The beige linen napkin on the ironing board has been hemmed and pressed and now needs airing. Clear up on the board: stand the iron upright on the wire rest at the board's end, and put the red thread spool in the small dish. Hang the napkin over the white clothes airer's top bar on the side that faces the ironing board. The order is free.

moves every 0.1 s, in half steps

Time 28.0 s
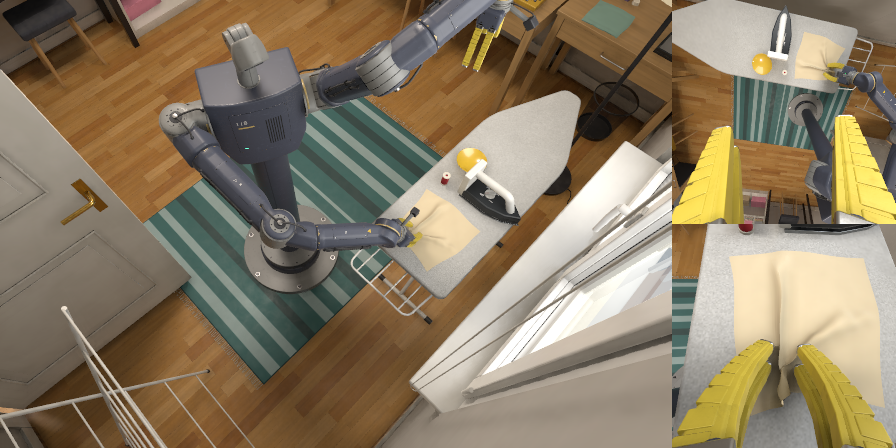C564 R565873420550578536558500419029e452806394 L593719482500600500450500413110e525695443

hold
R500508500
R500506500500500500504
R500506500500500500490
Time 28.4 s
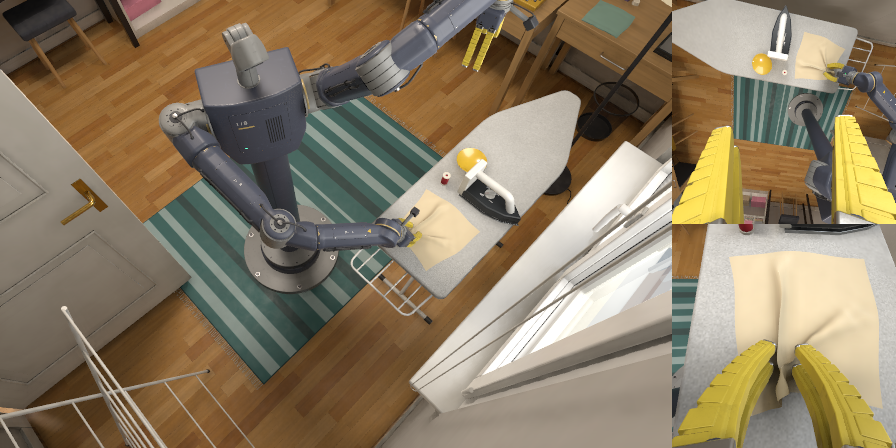C564 R565873420550578536559500419023e452806394 L593719482500600500450500413110e524695443

hold
R498508499
hold
hold
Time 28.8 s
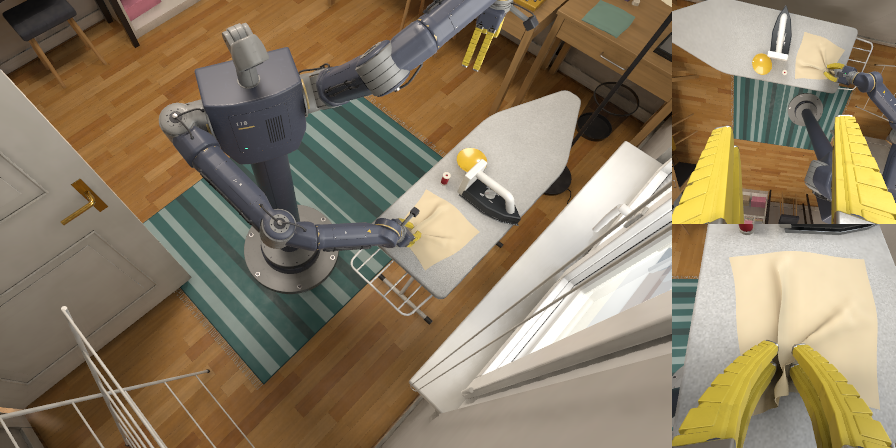C564 R565873420550578536559500419016e451806394 L593719482500600500450500413110e524695443

R501506498500500500495
hold
R500506500
hold
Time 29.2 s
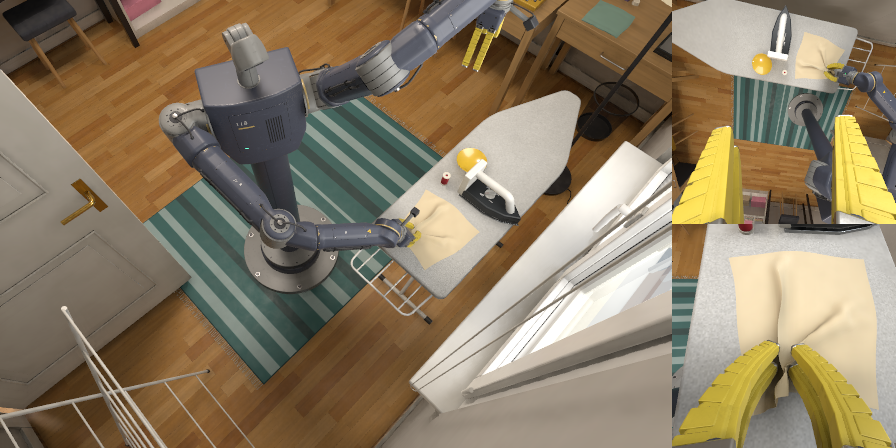C564 R565873420550578536559500419014e452806394 L593719482500600500450500413110e524695443

hold
R500500500500500500493
R500500500500500500493
hold
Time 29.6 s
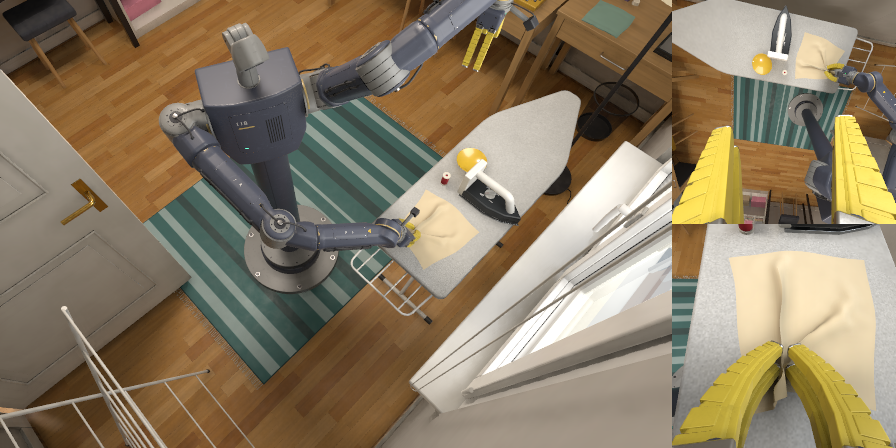C564 R565873420550579536559500419005e452806394 L593720482500600500450500413110e525695443

hold
hold
hold
hold
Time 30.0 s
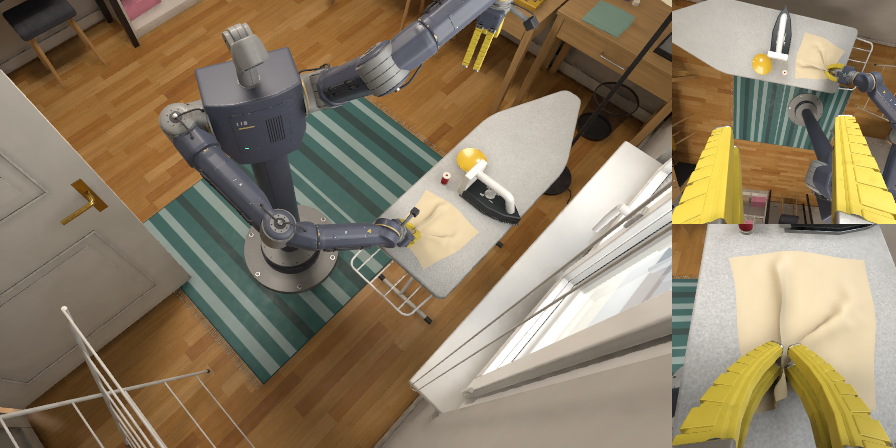C564 R565873420550578536559500419005e452806394 L593720482500600500450500413110e525695443

hold
hold
hold
hold
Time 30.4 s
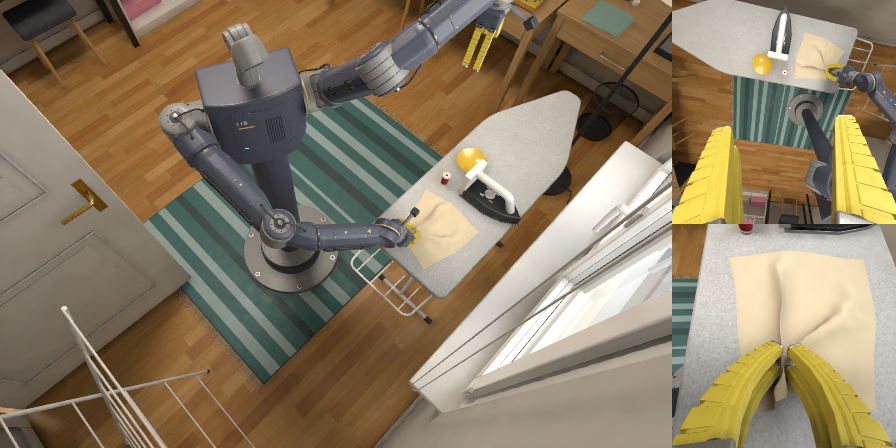C564 R565873420550578536559500419005e452806394 L593720482500600500450500413110e525695443

hold
hold
hold
hold
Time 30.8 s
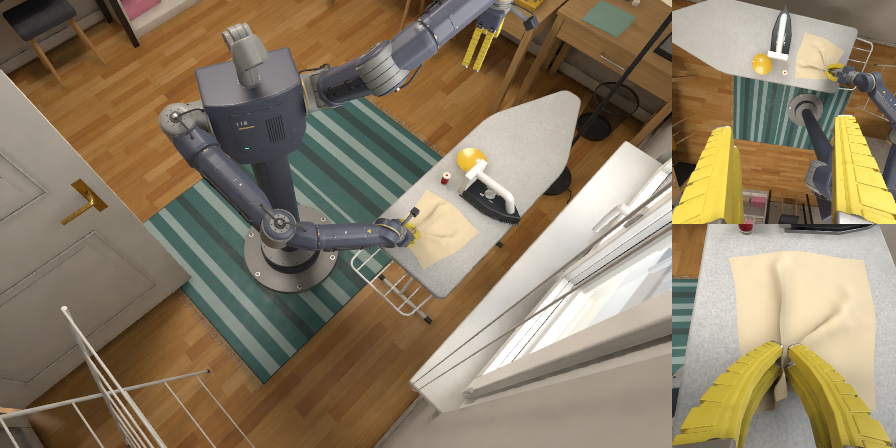C564 R565873420550578536559500419005e452806394 L593720482500600500450500413110e525695443

R500498500
R500496500
R500494500
R500494500
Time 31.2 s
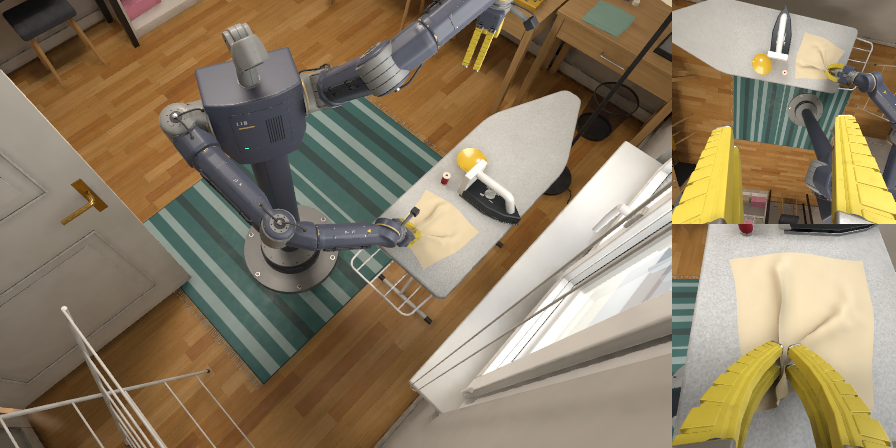C564 R565873420550578536558500419005e451806394 L593720482500600500450500413110e525695443

R500494500500500500494
R500492500
R500502500
hold
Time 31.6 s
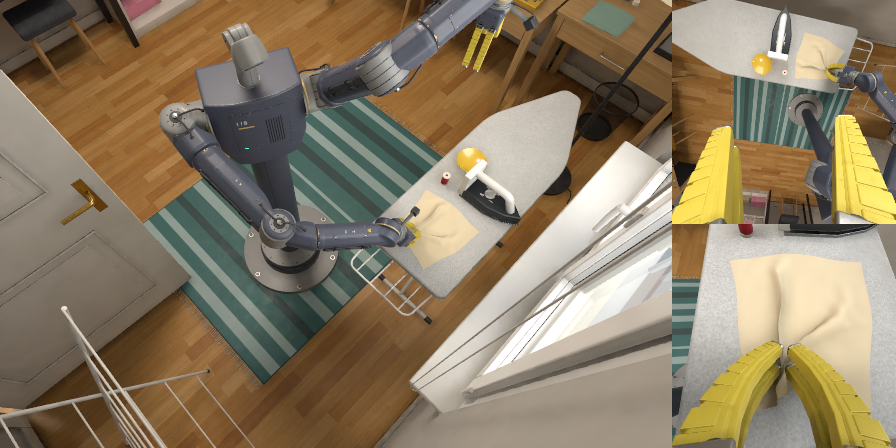C564 R565872420550579536559500419003e451805394 L593719482500600500450500413110e525695443

hold
hold
hold
hold
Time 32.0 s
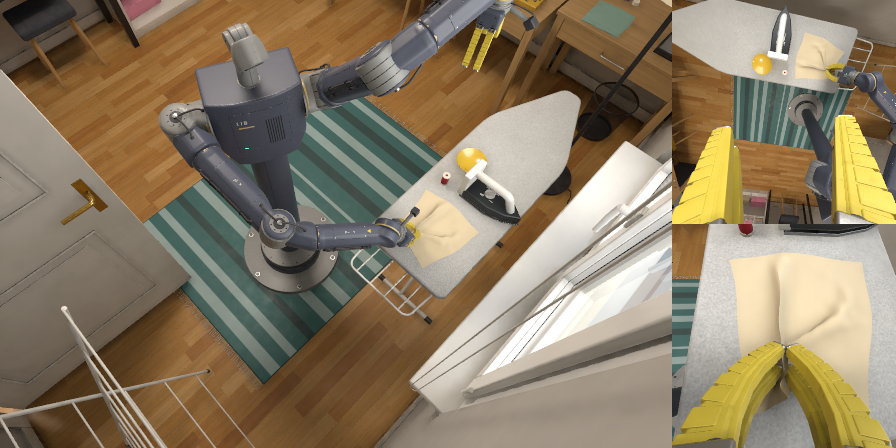C564 R565872420550578536558500419000e451806394 L593719482500600500450500413110e524695443

hold
hold
hold
hold
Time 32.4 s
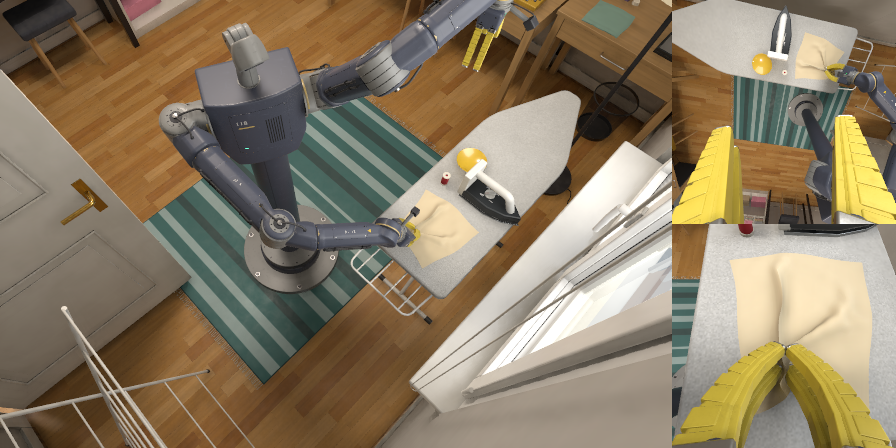C564 R565872420550578536558500419000e451805394 L593720482500600500450500413110e525695443

hold
hold
hold
hold
